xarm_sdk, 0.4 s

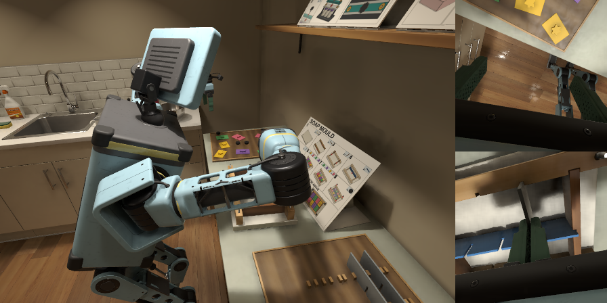R 480 -95 101, 0 0 -100, -24 -97 0, 3. L 397 447 281, 0 0 -100, 0 -100 0, 110. Base. Camera 117 -729 674, 26 83 -49, 94 -33 -4
right.set_servo_cartesian([480.4, -95.5, 101.1, -179.9, 0.3, -13.9])
right.set_gripper_position(22)
left.set_servo_cartesian([396.6, 446.7, 280.6, -180.0, 0.0, 0.0])
left.set_gripper_position(850)
base.move(0.0, 0.0, 0.0)

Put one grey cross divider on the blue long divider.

right.set_servo_cartesian([479.8, -94.9, 91.6, -179.9, 0.4, -13.9])
right.set_gripper_position(1)
left.set_servo_cartesian([396.5, 446.9, 280.6, -180.0, 0.0, 0.0])
